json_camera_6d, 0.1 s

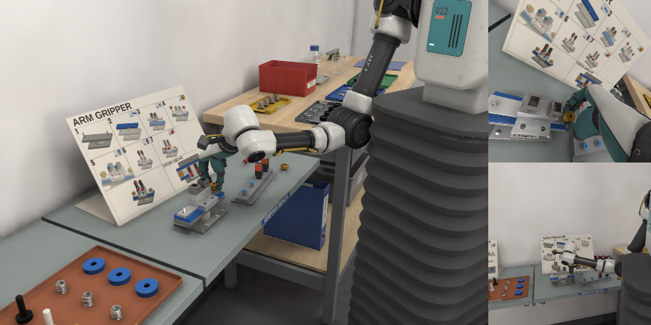R -84 61 1139, 2 92 40, -67 -29 68, 14, tips 7 32 123, 23 57 124, 6 65 125, -9 40 59, -21 40 54. Base. Camera 591, -1 -91 -41
{"arm": {"position": [-0.084, 0.061, 1.139], "rotation": [-0.742, 0.279, -0.609, -0.670, -0.288, 0.684], "gripper": 0.014, "thumb": [0.007, 0.032, 0.123], "index": [0.023, 0.057, 0.124], "middle": [0.006, 0.065, 0.125], "ring": [-0.009, 0.040, 0.059], "little": [-0.021, 0.040, 0.054]}, "base": [0.000, 0.000, 0.000]}

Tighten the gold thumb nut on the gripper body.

{"arm": {"position": [-0.083, 0.059, 1.141], "rotation": [-0.896, 0.194, -0.400, -0.445, -0.360, 0.820], "gripper": 0.000, "thumb": [0.021, 0.064, 0.109], "index": [0.021, 0.047, 0.119], "middle": [0.005, 0.047, 0.117], "ring": [-0.010, 0.041, 0.058], "little": [-0.021, 0.040, 0.052]}, "base": [0.000, 0.000, 0.000]}
